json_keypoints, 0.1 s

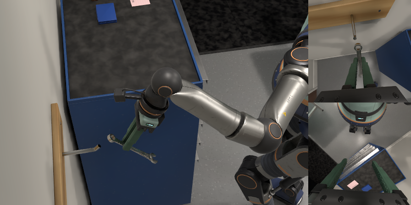R 348 11 1314, 0 0 -100, 0 100 0, 80. L 312 703 1153, 32 29 -90, 66 -75 -1, 12. Camera -133 1208 2075, 38 -54 -75, -82 -57 -1
{"right": {"points": [347.6, 10.8, 1434.5, 347.6, -39.0, 1314.4, 347.7, 61.0, 1314.5]}, "left": {"points": [274.1, 668.4, 1261.4, 322.8, 691.2, 1153.0, 301.8, 715.2, 1153.3]}}

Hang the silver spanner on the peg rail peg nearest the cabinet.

{"right": {"points": [347.6, 10.7, 1434.5, 347.6, -39.2, 1314.4, 347.6, 60.8, 1314.5]}, "left": {"points": [273.4, 669.7, 1263.1, 317.1, 700.6, 1155.3, 302.6, 714.9, 1155.4]}}
